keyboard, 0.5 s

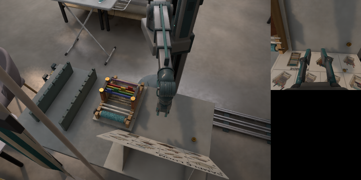R 141 943 528, 0 100 0, 98 0 -21, 31. Base. Camera 1109, -1 81 59, 100 1 0

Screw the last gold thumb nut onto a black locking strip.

> d90 f48 s43 q21
